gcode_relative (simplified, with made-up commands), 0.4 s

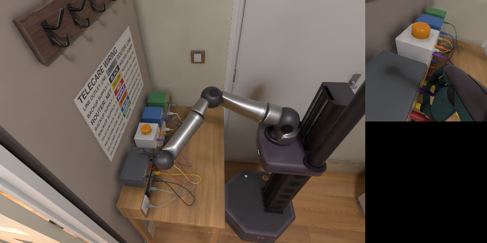R 672 157 952, 43 5 -90, -2 -100 -6, 0, tips 16 36 106, 18 57 109, 7 45 63, -10 43 56, -22 42 51. Base. Camera 394 685 1845, 14 -67 -73, -99 -13 -6

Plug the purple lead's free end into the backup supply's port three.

G91 G1 X0.0 Y0.0 Z0.0 A0.0 B0.0 C0.0 S11.3
M100 (thumb) -0.5 -9.4 2.0
M100 (index) -1.6 10.9 0.5
M100 (middle) 0.0 -1.5 6.1
M100 (ring) 0.1 -1.6 4.5
M100 (little) 0.1 -1.5 2.9
M100 (base) 0.3 0.1 0.0
